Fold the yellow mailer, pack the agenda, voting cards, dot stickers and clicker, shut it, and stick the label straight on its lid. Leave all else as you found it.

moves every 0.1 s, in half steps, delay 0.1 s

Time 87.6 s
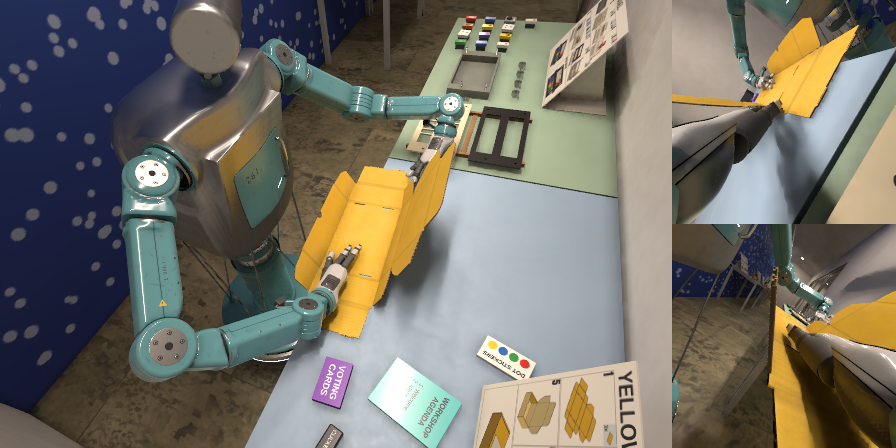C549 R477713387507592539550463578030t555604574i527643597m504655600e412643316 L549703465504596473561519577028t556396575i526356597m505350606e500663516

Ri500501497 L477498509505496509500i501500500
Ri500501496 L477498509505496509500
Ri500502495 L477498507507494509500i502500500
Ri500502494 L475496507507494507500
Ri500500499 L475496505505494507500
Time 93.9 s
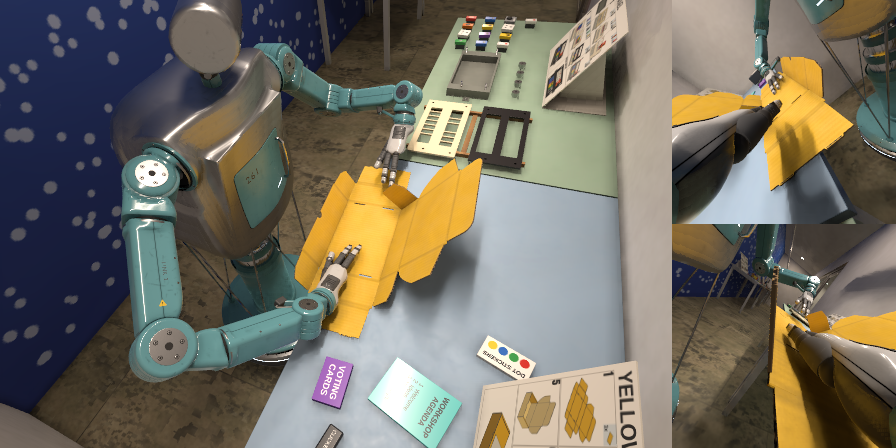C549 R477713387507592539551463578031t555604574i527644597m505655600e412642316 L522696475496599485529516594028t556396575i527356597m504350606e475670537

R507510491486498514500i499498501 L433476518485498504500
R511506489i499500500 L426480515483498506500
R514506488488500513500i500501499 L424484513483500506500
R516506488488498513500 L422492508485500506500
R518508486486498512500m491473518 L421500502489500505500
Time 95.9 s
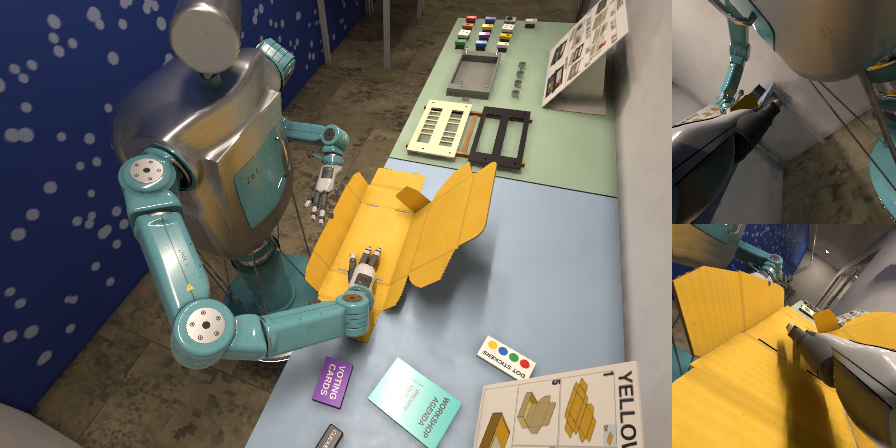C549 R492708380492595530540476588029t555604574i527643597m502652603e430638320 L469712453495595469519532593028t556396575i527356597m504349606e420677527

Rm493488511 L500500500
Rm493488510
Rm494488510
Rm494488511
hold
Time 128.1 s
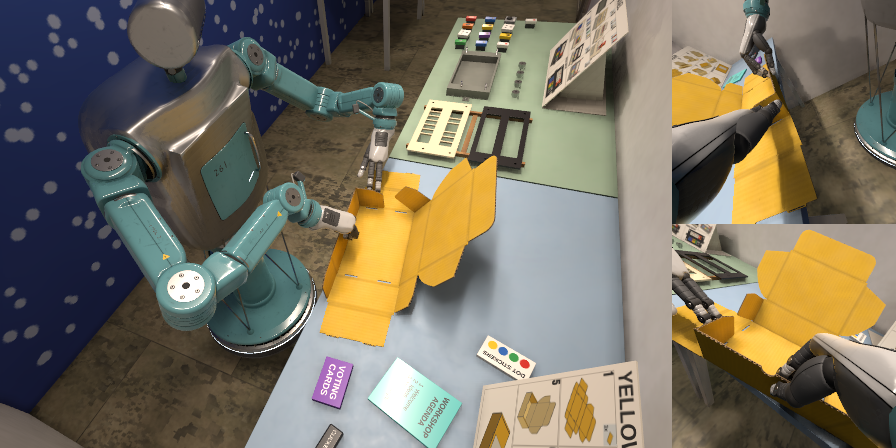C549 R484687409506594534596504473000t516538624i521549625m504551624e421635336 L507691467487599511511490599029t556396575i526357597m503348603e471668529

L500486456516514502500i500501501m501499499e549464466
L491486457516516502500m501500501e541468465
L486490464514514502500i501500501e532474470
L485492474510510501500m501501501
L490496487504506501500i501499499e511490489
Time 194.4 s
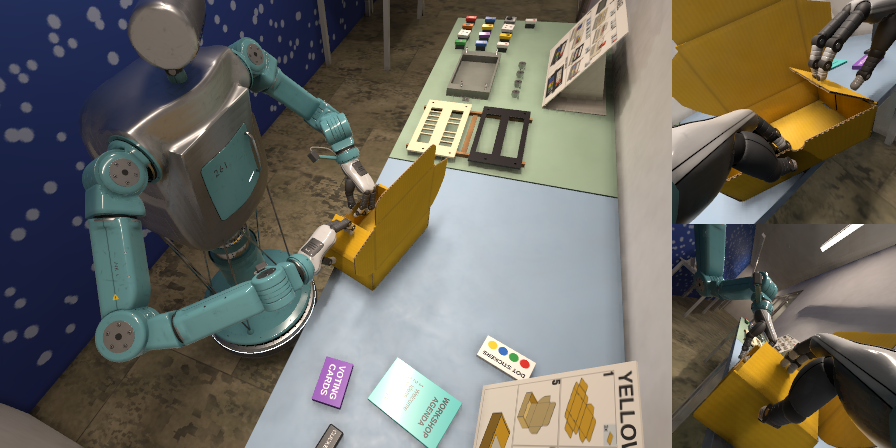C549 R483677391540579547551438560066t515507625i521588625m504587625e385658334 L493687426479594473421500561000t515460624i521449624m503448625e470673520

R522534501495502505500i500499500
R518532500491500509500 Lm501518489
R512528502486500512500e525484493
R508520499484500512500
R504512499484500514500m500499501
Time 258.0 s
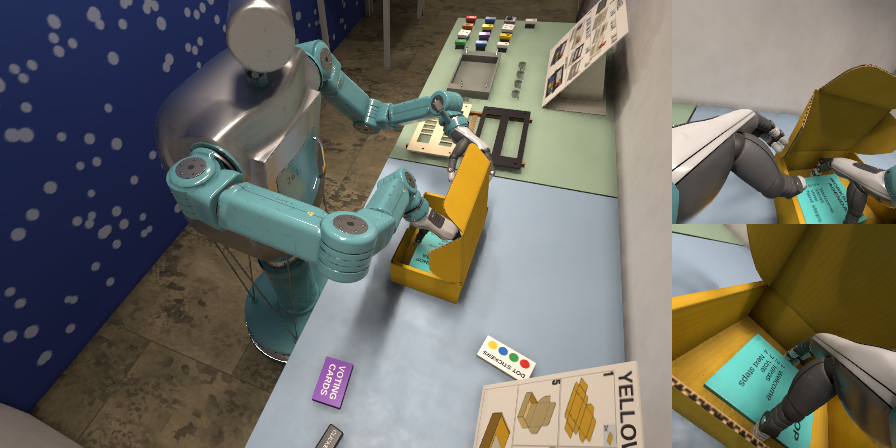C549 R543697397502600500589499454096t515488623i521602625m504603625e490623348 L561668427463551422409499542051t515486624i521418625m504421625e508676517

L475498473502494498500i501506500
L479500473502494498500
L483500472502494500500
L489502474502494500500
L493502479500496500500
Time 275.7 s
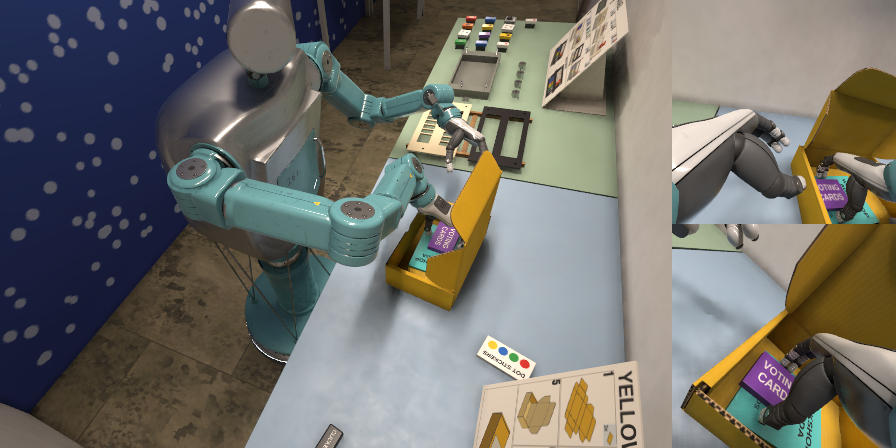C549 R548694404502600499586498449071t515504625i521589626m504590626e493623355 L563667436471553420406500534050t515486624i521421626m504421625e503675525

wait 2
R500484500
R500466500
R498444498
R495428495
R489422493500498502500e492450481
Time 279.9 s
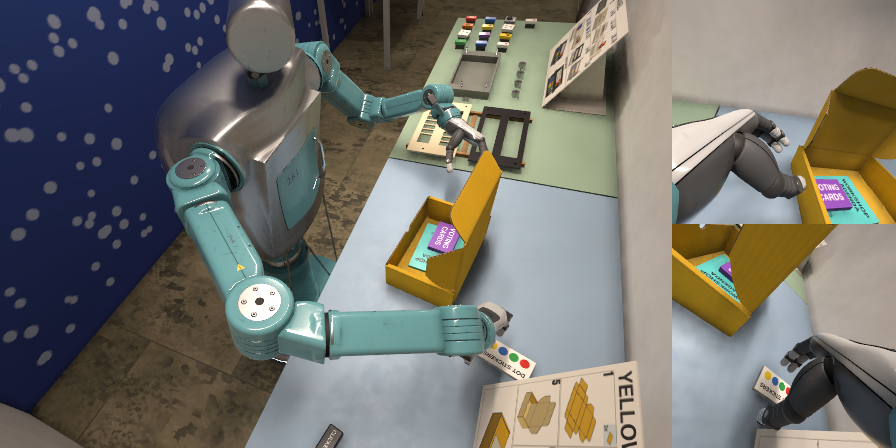C549 R553682328509599491572500569071t515504625i521589626m504589626e466622320 L563667436471553420406500534050t515486624i521421626m504421625e503675525

R548534500501494496500
R534528500500496498500
R518518498
hold
hold
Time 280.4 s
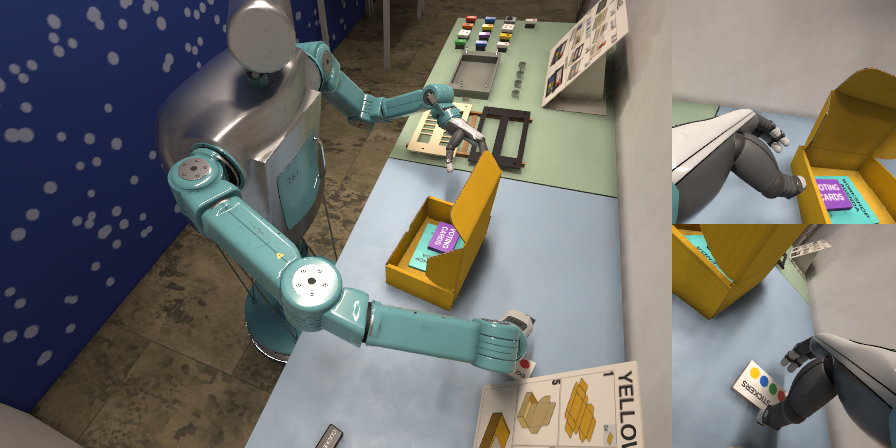C549 R563689328511599492569498573071t515504625i521589626m504589626e476627329 L563667436471553420406500534050t515486624i521421626m504421625e503675525

hold
R500504500m500500499
R502510500t500506500i500496500m500498499
R502516500t500501500i500498500
R502518500t500504500i500497500m500498500
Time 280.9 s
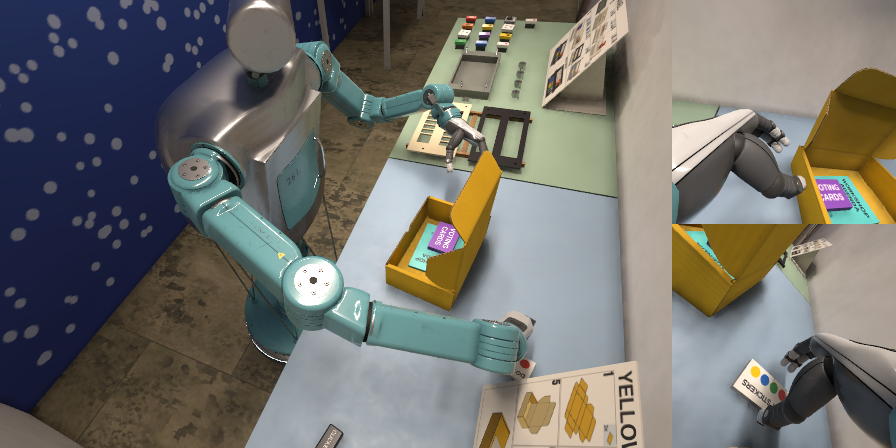C549 R563690328512599491569498572067t515506625i521587626m504588625e476629330 L563667436471553420406500534050t515486624i521421626m504421625e503675525

R502520498t500499500i500501500
R502522498
R502522498t500499500i500501500
R502520498m500501500
R502516498
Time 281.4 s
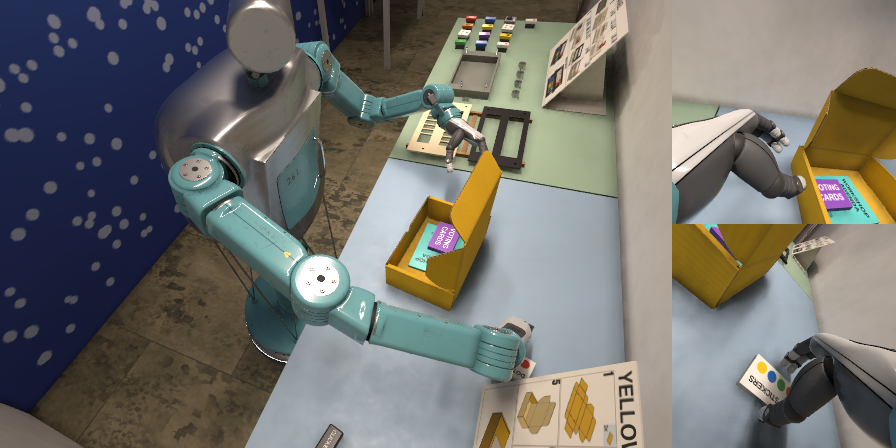C549 R564695327512599491569498572066t515506625i521587626m504587625e479632334 L563667436471553420406500534050t515486624i521421626m504421625e503675525

R502512498
hold
hold
hold
R500504500500500502500t500504500i500496500m500495500
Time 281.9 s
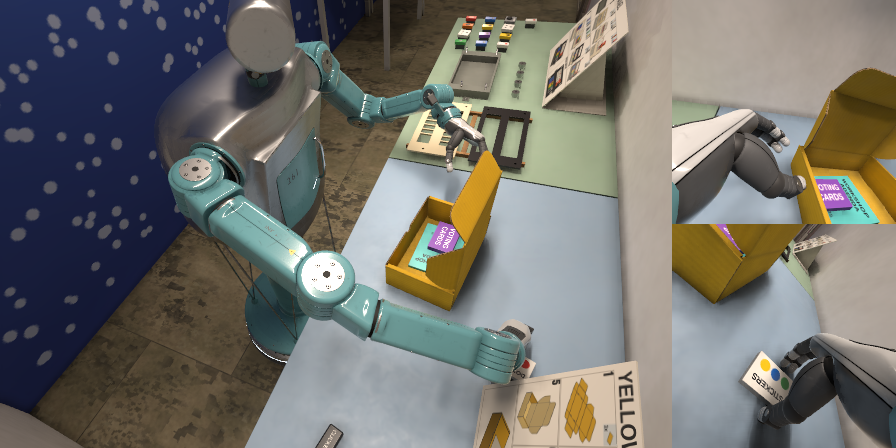C549 R564697327512599491569498572067t515505625i521587626m504588625e480632336 L563667436471553420406500534050t515486624i521421626m504421625e503675525

R500502500499500504500
Rt500504500m500495500
Rt500504500i500495500m500495500
Rt500504500m500495500
Rt500504500i500495500m500495500
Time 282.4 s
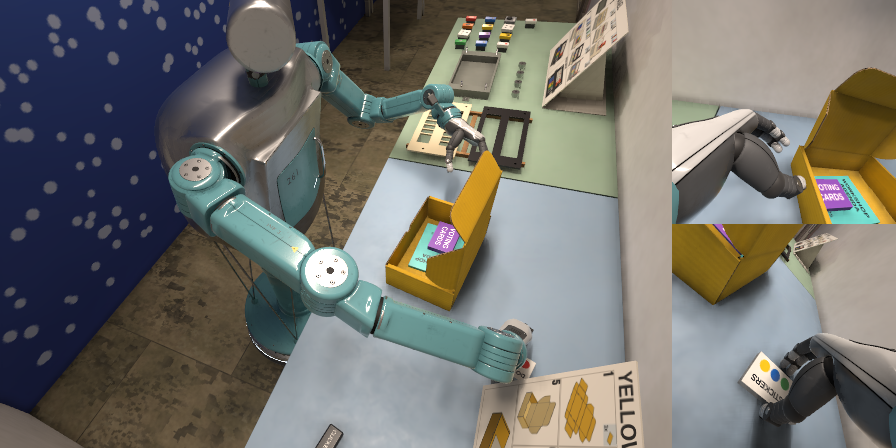C549 R564697328510599491569499572059t515510625i521585625m504582625e481632337 L563667436471553420406500534050t515486624i521421626m504421625e503675525

Rt500504500i500495500m500495500
Rt500499500i500495500m500499500
Ri500495500m500501500
Ri500495500
Ri500495500
Ri500495500
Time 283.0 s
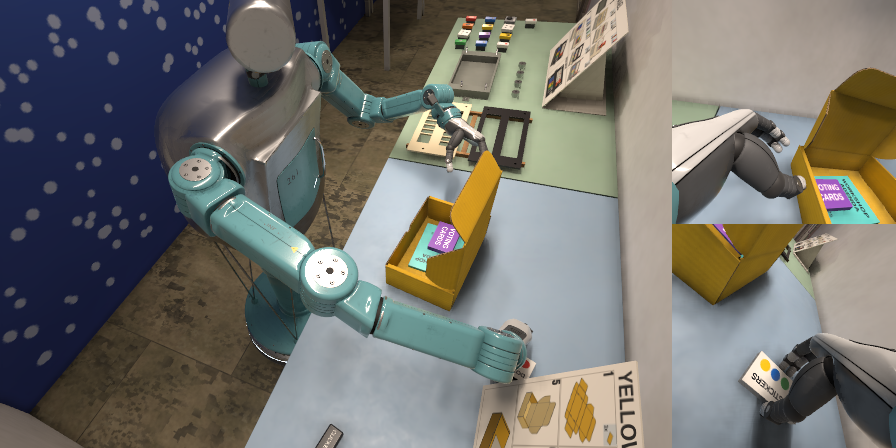C549 R564697328510599491569499572053t515511625i521578626m504579625e481632337 L563667436471553420406500534050t515486624i521421626m504421625e503675525

Ri500495500
Ri500495500
Ri500494500
Rt500504500i500497500m500499500
Rt500512499i500494499m500496499
Rt501519498i500490498m500494499
Rt501519497i500488497
Rt501519497i500485497m500493499
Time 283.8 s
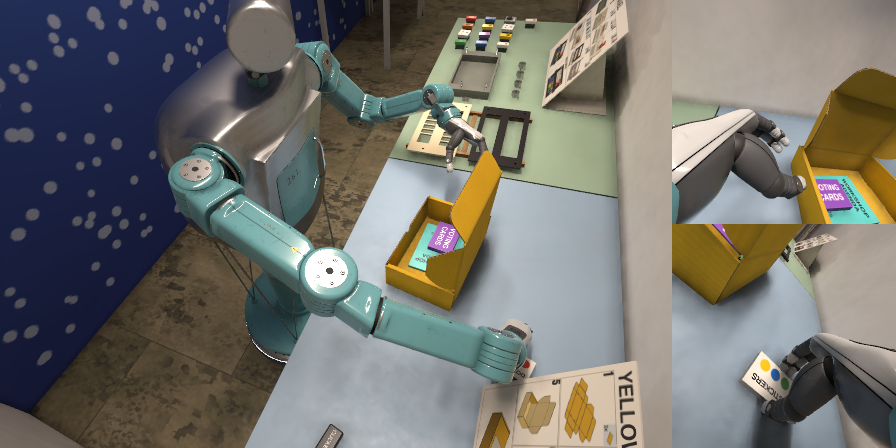C549 R564697328510599491569499572048t515514624i521575626m504577625e481632337 L563667436471553420406500534050t515486624i521421626m504421625e503675525

hold
R500500500m501493499
R498496500i500485497
R498490500
R498484500
R496478501
R494478503
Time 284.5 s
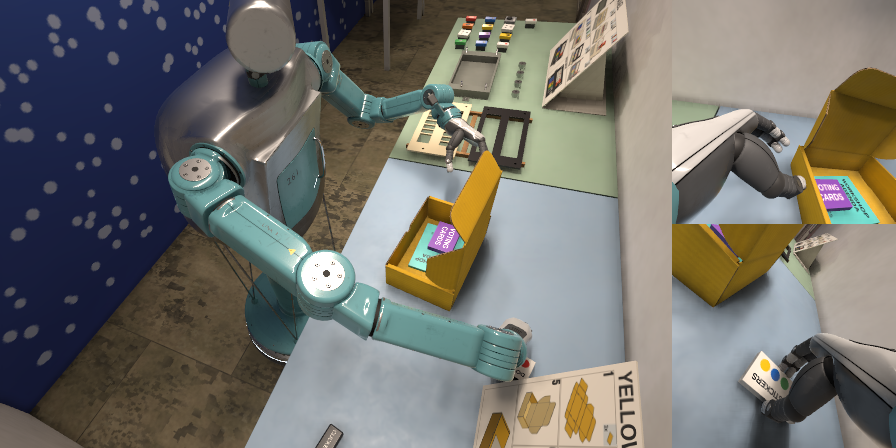C549 R564695327510599491569500572047t515514624i521574625m505576625e480631335 L563667436471553420406500534050t515486624i521421626m504421625e503675525

R496486501
Re497490494
hold
hold
hold
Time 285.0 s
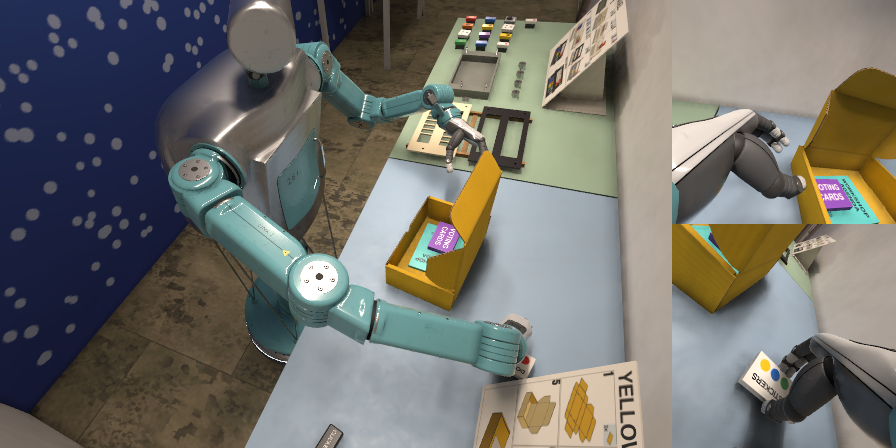C549 R563692328510599491569500572047t515514624i521574625m505576625e477629331 L563667436471553420406500534050t515486624i521421626m504421625e503675525

R490490499500502500500
R478478497t502519497
R465462494500504500500
R453456492500506500500
R446458495500506500500
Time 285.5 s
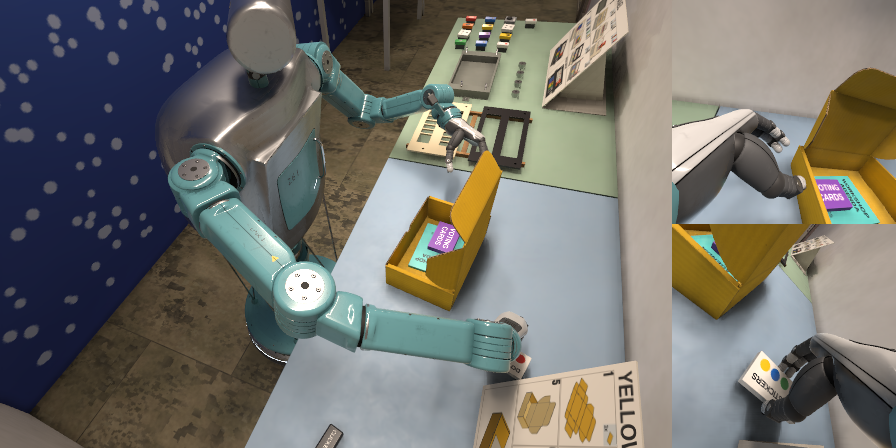C549 R558687327510599490571500571047t516514624i521574625m505576625e467623322 L563667436471553420406500534050t515486624i521421626m504421625e503675525

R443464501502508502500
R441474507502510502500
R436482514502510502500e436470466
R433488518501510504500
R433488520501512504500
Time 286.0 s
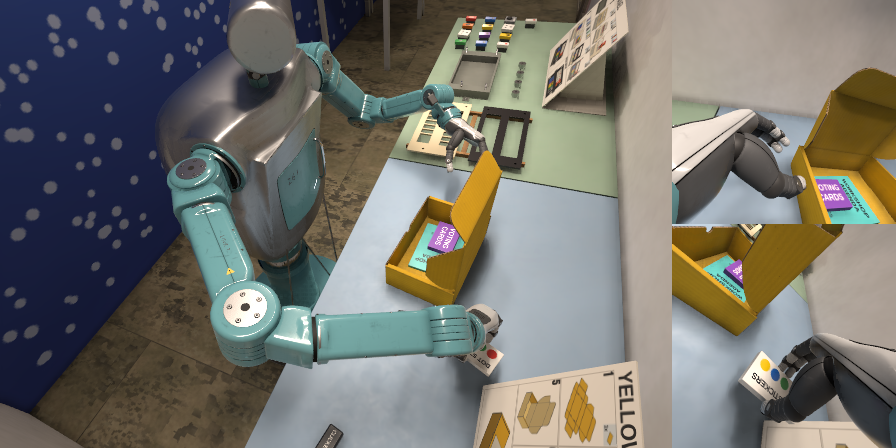C549 R543679328508599490576501565047t516514624i521574625m505576625e453617313 L563667436471553420406500534050t515486624i521421626m504421625e503675525

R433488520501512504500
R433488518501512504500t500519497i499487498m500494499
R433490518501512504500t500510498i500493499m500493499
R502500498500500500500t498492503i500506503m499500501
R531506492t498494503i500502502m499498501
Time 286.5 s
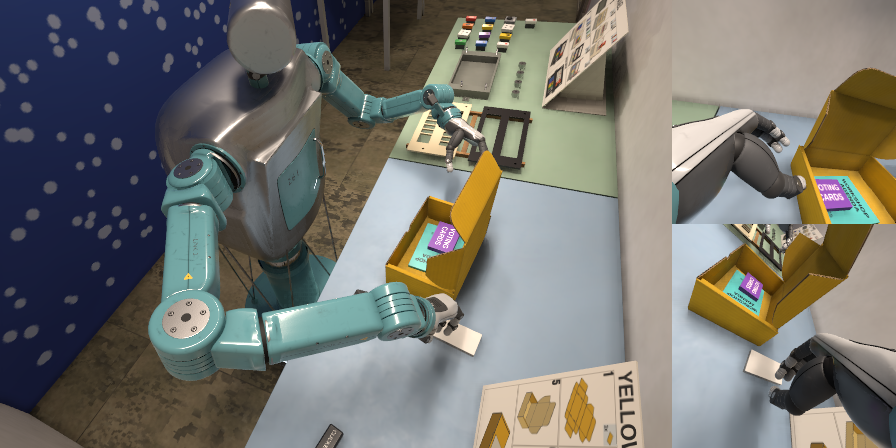C549 R525676333504599489583502556012t517535621i521558623m505567624e438613308 L563667436471553420406500534050t515486624i521421626m504421625e503675525

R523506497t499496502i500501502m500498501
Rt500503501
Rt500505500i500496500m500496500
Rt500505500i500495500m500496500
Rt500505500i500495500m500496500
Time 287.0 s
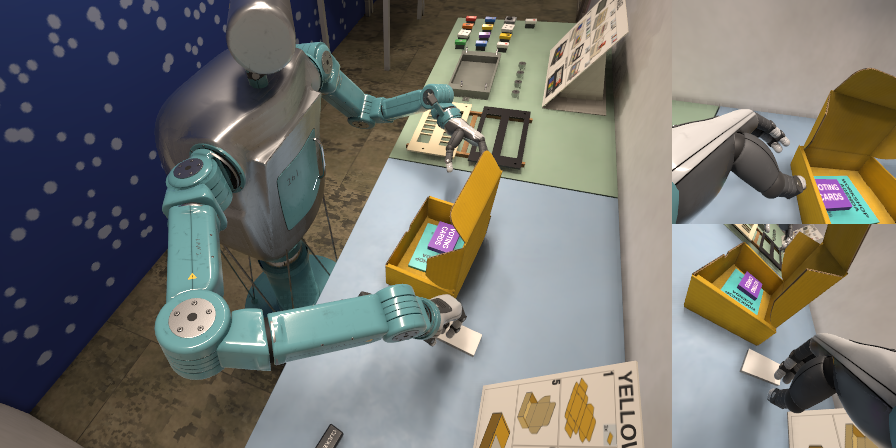C549 R529677332505599489581502558015t515532624i521559625m504564625e440614308 L563667436471553420406500534050t515486624i521421626m504421625e503675525

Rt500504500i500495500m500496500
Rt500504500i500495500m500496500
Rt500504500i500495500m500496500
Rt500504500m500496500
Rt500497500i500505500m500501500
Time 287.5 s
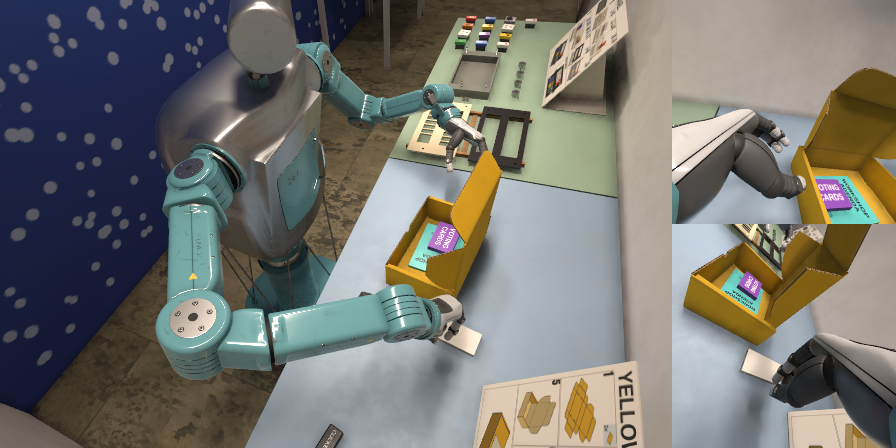C549 R529677332505599490581502558003t516537624i521553626m504558625e440614308 L563667436471553420406500534050t515486624i521421626m504421625e503675525

R505506505502500500500t499490500i500515501m500508500
R513512512504498502500t500488500i500514500m500510500
R522518517506498503500i500510499
R528524520506500503500t500496500i500504499
R531526522506500503500
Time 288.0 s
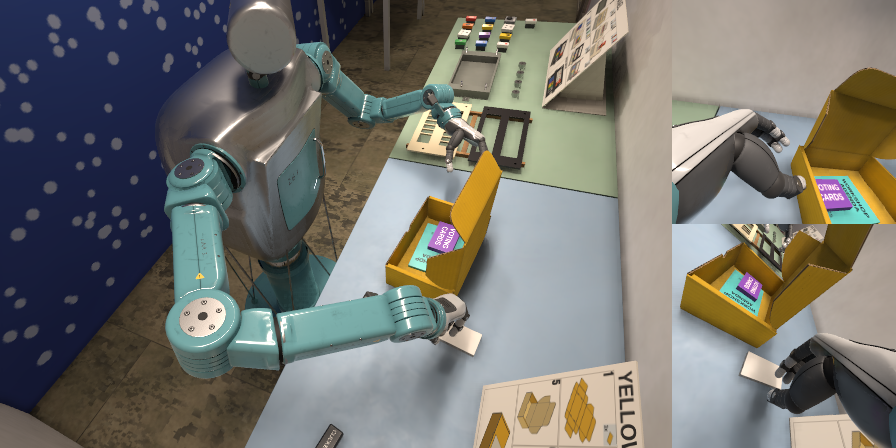C549 R533680335503600493581502559024t515527624i521565625m504566625e446616310 L563667436471553420406500534050t515486624i521421626m504421625e503675525

R531526524508498503500
R531526524508498503500
R527528524506500503500
R522532519506500503500e530514514
R517534510
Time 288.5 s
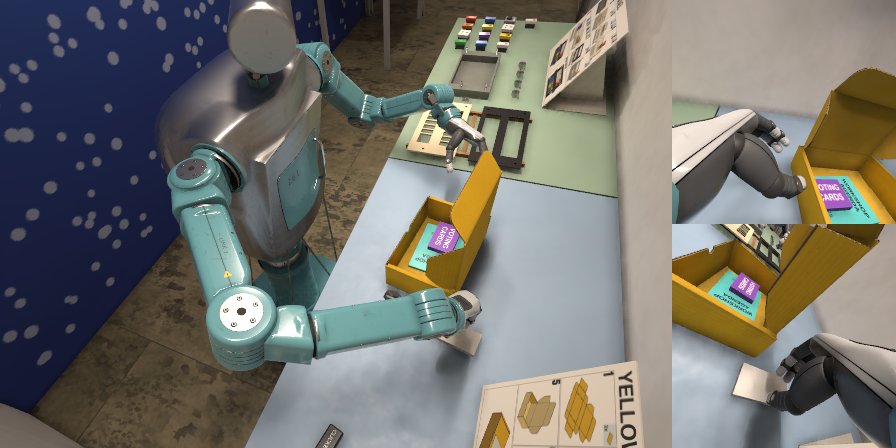C549 R540687341500600499580501560025t515527624i521567625m504567625e455620314 L563667436471553420406500534050t515486624i521421626m504421625e504676525

R510532503
R502524500
R500514500
hold
hold
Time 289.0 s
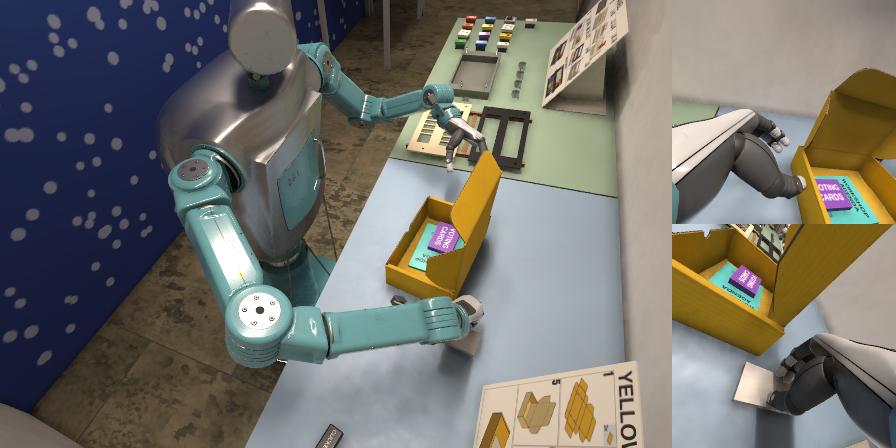C549 R542693342500600500580500560025t515527624i521567625m504567625e457623315 L563667436471553420406500534050t515486624i521421626m504421625e504676525

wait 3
R500502500
R500504500
R500506500
R500504500
R498504500
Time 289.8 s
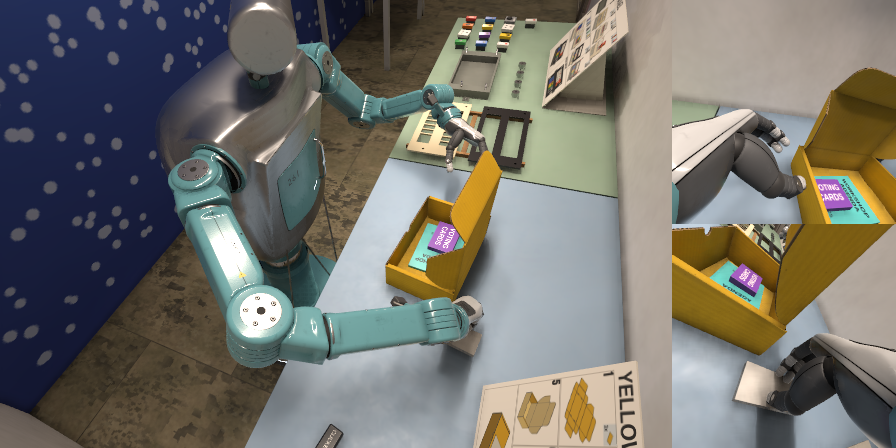C549 R542694342500600500580500560025t515527624i521567625m504567625e457624315 L563667436471553420406500534050t515486624i521421626m504421625e504676525

R495504495
R487506490
R482506484
R478506479
R477506477t500498500
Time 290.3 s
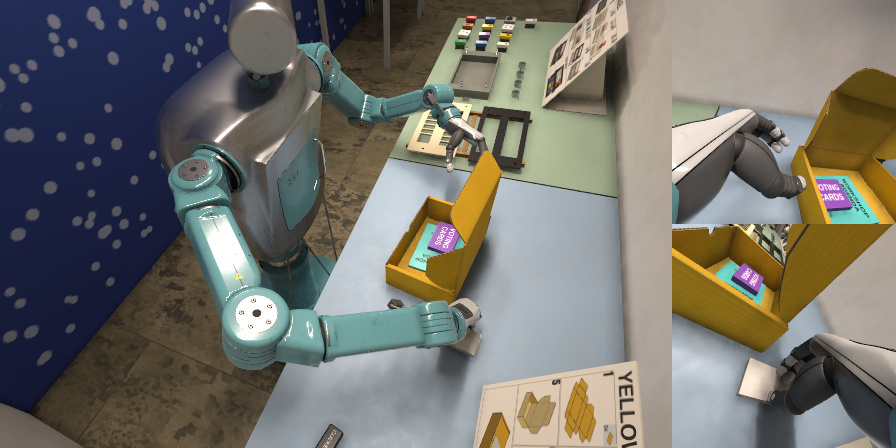C549 R540694340500600500580500560024t515528624i521567625m504567625e454624314 L563667436471553420406500534050t515486624i521421626m504421625e504676525

R474506479
R474506479i500498500
R476506479
R477506477
R475506477
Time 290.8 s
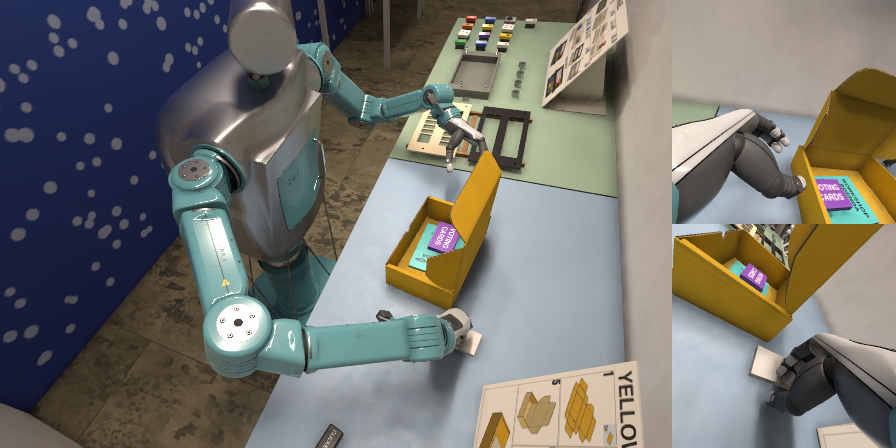C549 R534694335501600500580499560026t515527624i521568626m504567625e448624311 L563667436471553420406500534050t515486624i521421626m504421625e504676525

R475506477i500497500
R475506477
R478502479i500499500
R478500481i500501500
R484502484
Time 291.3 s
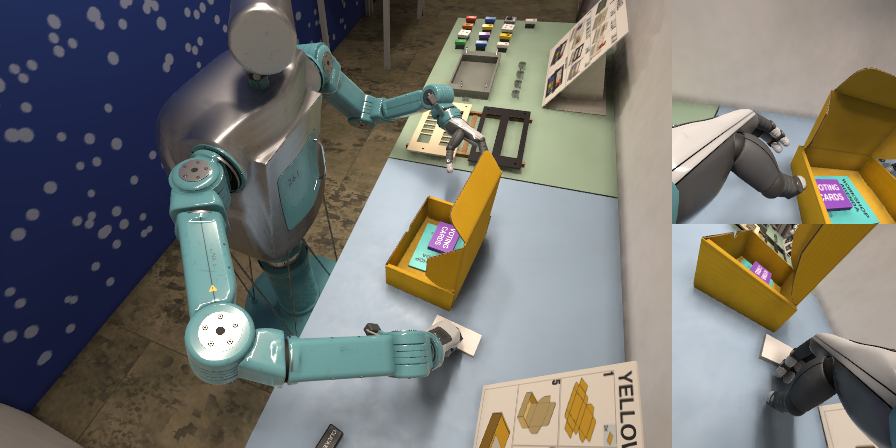C549 R528695330500600500580500560025t515527624i521565626m504567625e443624310 L563667436471553420406500534050t515486624i521421626m504421625e504676525

R487502488
R493502493
hold
hold
hold
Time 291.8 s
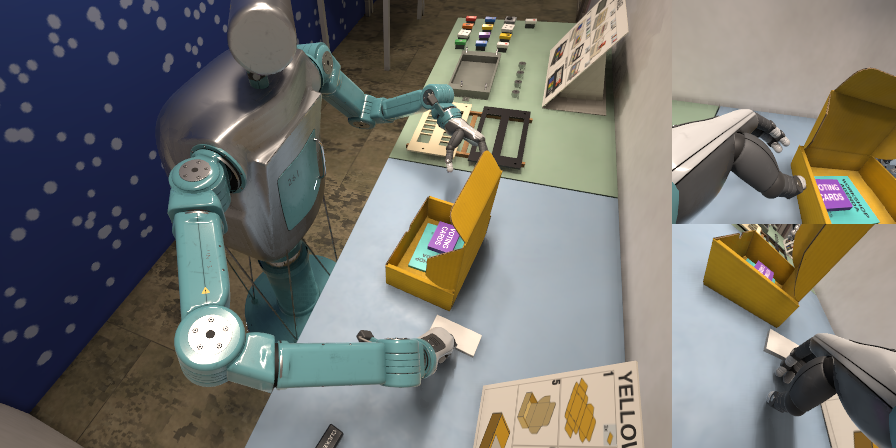C549 R526696327500600500580500560025t515527624i521566626m504567625e440625309 L563667436471553420406500534050t515486624i521421626m504421625e504676525

R504498502500496500500t500494500i500506500m500506500
R509494507500494500500t500489500i500512500m500512500
R513490512500492502500t500484500i500516500m500516500
R516486516500490502500t500482500i500518500m500518500
R518488518500486502500t500482500i500518500m500518500
R520492519498486500500t500483500i500518500m500518500
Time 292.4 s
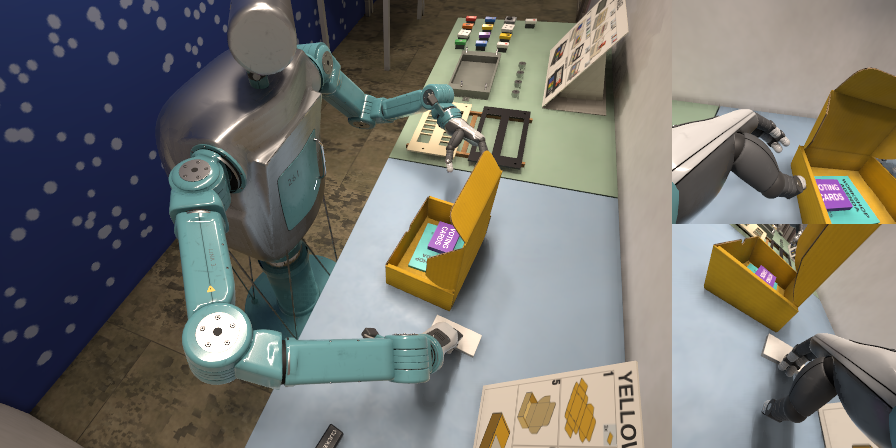C549 R528693330499600500576501565063t515508624i521586626m504586625e445625310 L563667436471553420406500534050t515486624i521421626m504421625e504676525

R520496517498486500500t500482499i500517499m500517500
R520498517498486502500t500482496i500516495m500517497
R518500516500486502500t500484494i500512494m500514495
R518500516500486502500i500511494
R516504514498488502500i500509495
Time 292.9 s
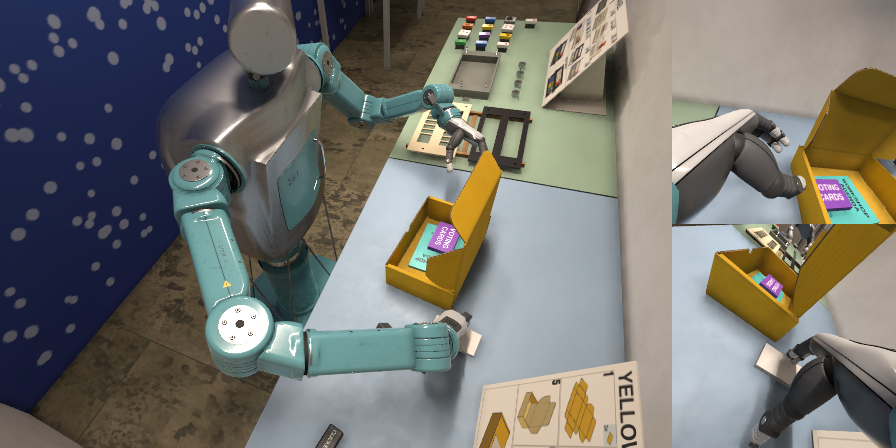C549 R534692334498600499567502575096t515481620i521608623m504612622e453626313 L563667436471553420406500534050t515486624i521421626m504421625e504676525

R517508512498490500500t501498499
R509516507t502499500
R503522504500498500500t501500499
R502520502t500500499e507502505
R502516500t499501499
